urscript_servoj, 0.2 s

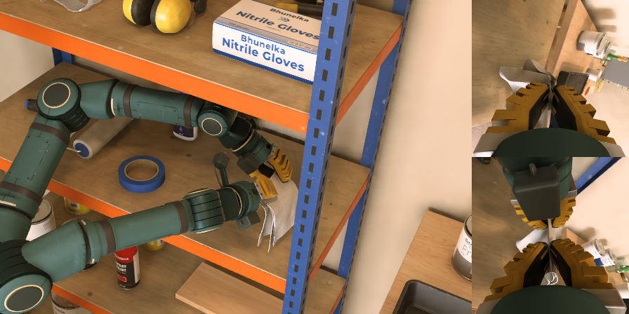R joints -60 74 -7 40 43 24 76, 466 550 1100, 21 90 -38, 66 15 74, 2. L joints 111 43 103 93 -66 46 -86, 467 631 1084, 70 20 -68, 66 16 73, 2. Torso joints 11. Camera 859 -380 2006, -35 70 -63, 88 47 4
servoj([-1.0485, 1.2889, -0.1242, 0.6916, 0.7488, 0.4174, 1.3178]) # right
rq_move(250) # right
servoj([1.9399, 0.7436, 1.7978, 1.6220, -1.1473, 0.8046, -1.4926]) # left
rq_move(250) # left
set_torso([0.011])

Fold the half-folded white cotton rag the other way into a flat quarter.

servoj([-1.0428, 1.2967, -0.0935, 0.7141, 0.7497, 0.3812, 1.2621]) # right
rq_move(248) # right
servoj([1.9597, 0.7603, 1.7870, 1.6496, -1.1676, 0.7617, -1.4782]) # left
